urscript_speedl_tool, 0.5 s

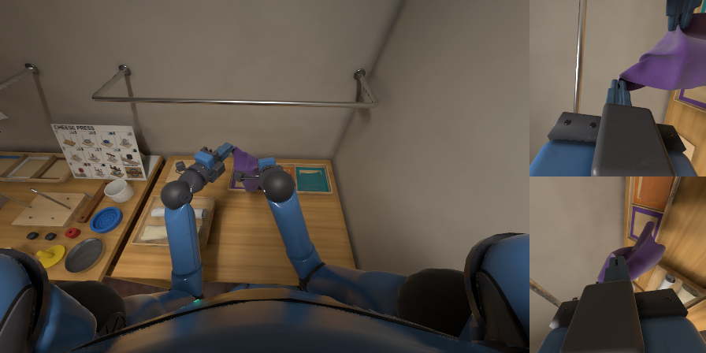R -9 488 401, -18 61 77, 14 79 -60, 3. L -125 423 431, 45 12 88, -4 99 -11, 2. Base. Camera 832, 0 81 59, 100 0 0

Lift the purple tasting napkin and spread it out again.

speedl(in_tool([-0.002, 0.003, 0.004, 0.00, 0.00, 0.00]), a=5) # right
rq_move(191) # right
speedl(in_tool([-0.001, -0.001, 0.000, -0.02, -0.02, 0.03]), a=5) # left
rq_move(255) # left
set_base([0.000, 0.000, 0.000])
